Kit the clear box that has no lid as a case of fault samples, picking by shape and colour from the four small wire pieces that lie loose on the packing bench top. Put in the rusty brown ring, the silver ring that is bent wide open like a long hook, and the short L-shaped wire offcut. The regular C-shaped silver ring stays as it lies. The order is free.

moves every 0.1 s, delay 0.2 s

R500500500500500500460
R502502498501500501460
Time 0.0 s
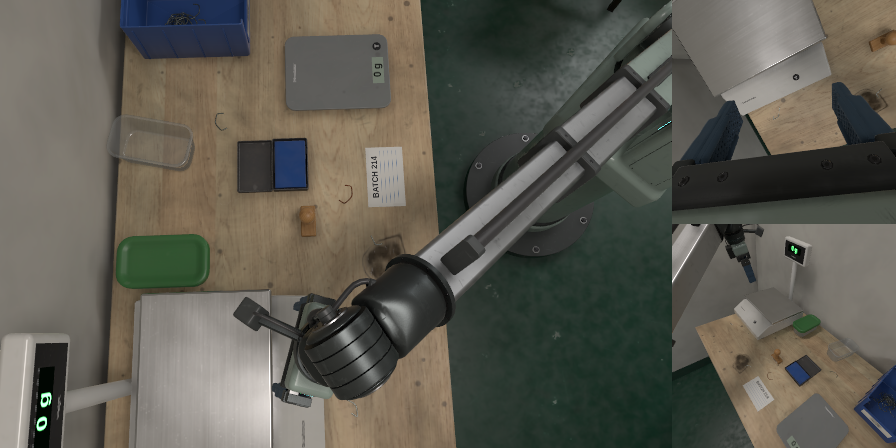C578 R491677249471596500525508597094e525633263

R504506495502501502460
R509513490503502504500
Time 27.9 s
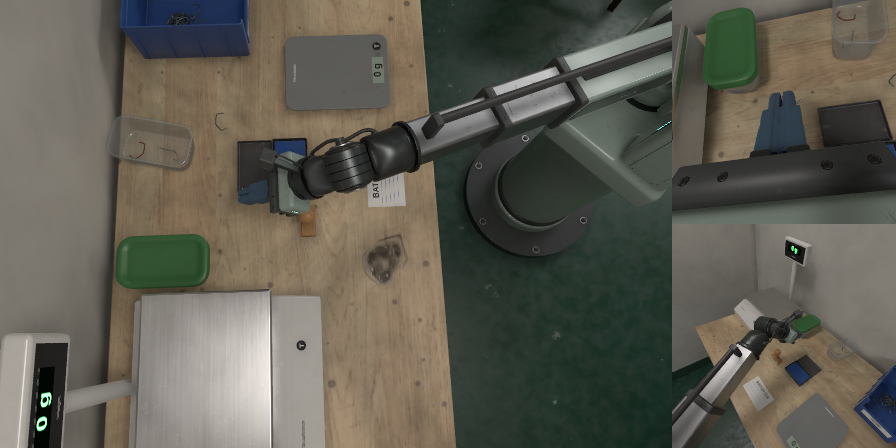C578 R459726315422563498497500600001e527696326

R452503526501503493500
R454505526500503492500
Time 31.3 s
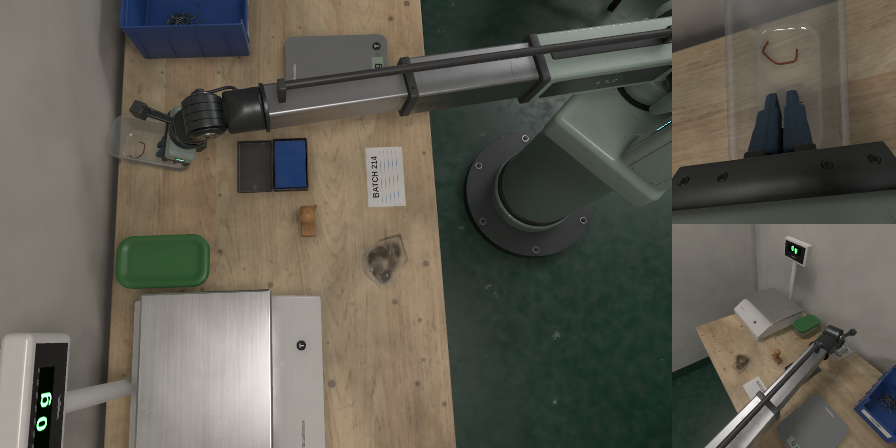C578 R419755345444583504507500600008e475710348

R500484500500500500505
R500477500500500500527
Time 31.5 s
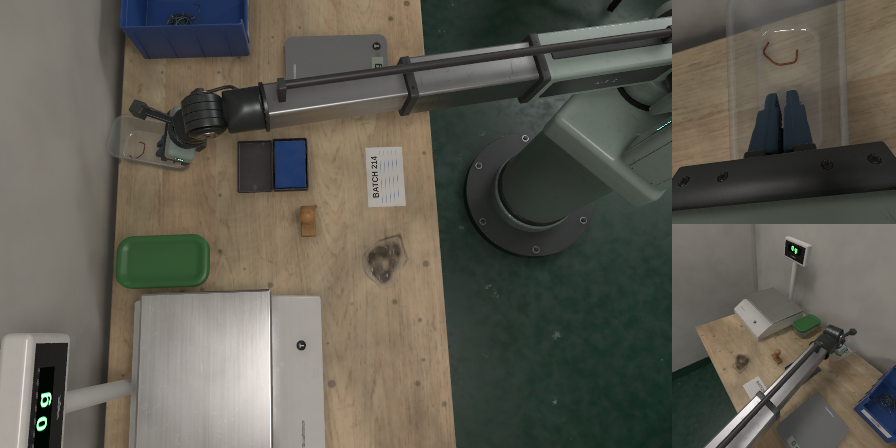C578 R419753345444583504507500600008e475708348

R501468500500500501500
R503463500500500502540
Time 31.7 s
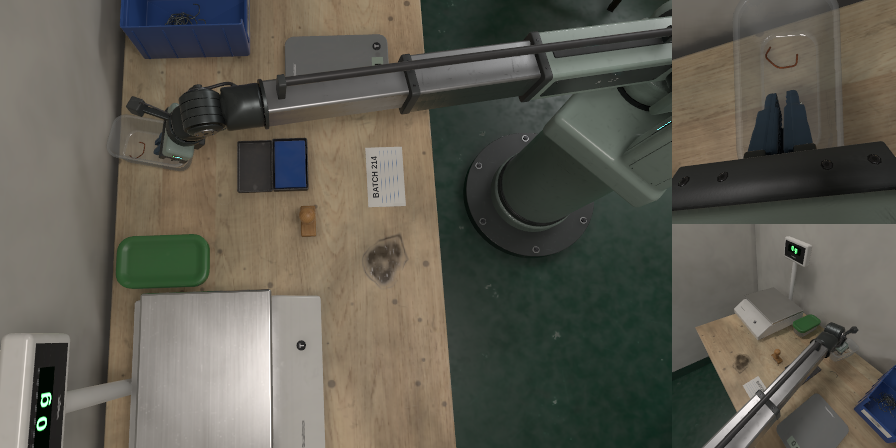C578 R419748345444583504507500600008e475704348

R509462500500500504540
R515463500500500506540
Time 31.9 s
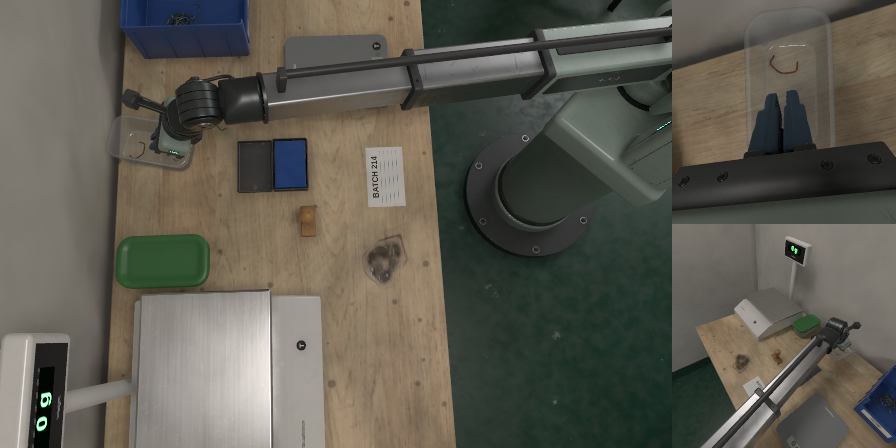C578 R419740345443582504507500600014e476697348

R522467500501500510540
R528470500501500513540
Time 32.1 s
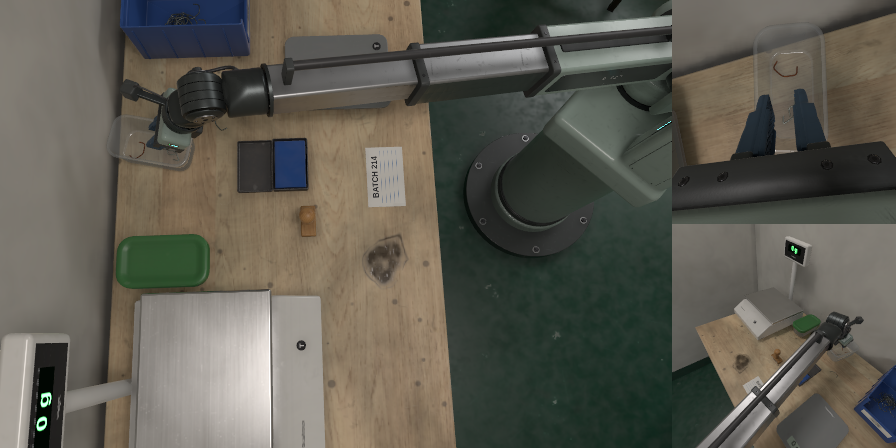C578 R423732345440580504507500600032e481692348

R529475500501500513540
R525481501501500511540
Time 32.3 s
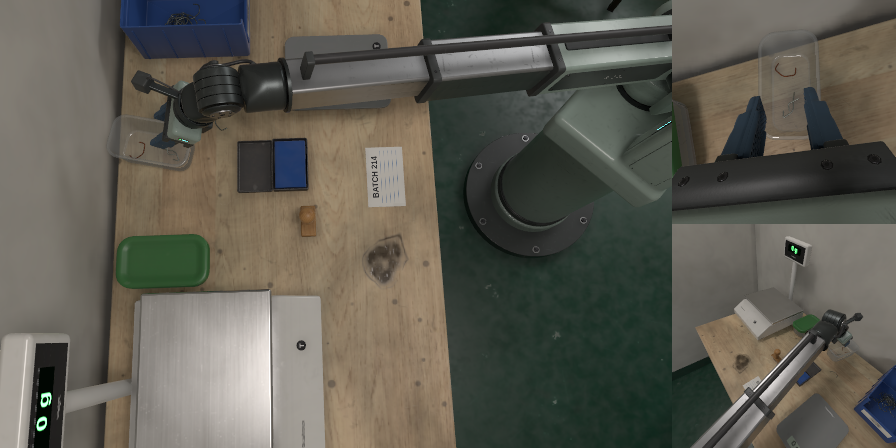C578 R428726345433574504507500600050e491689348

R518487501501500509535
R511492501500500506500
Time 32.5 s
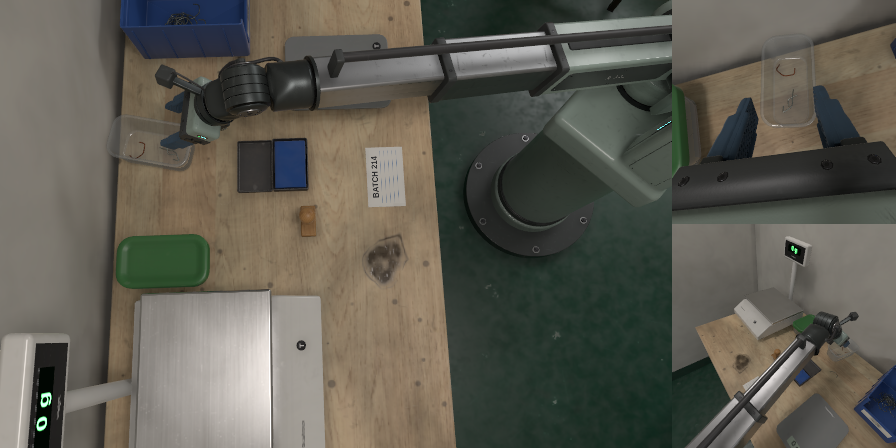C578 R434721345427568505506500600068e500688348

R505496500
hold
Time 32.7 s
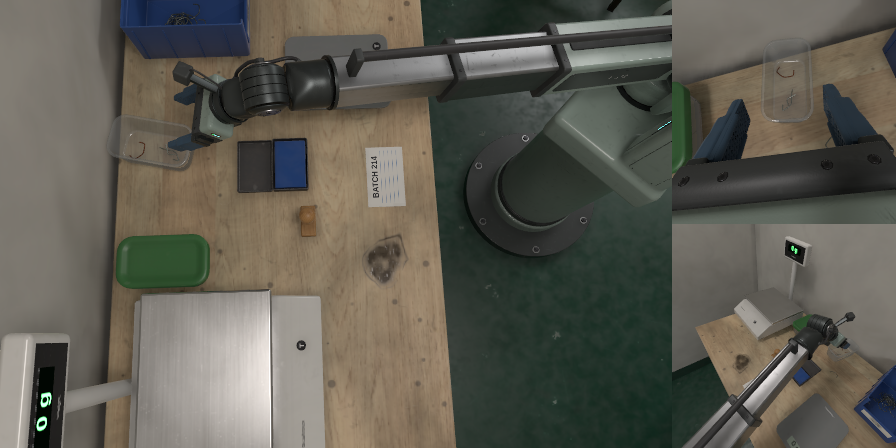C578 R437719346424564505506500600086e504689348

hold
hold
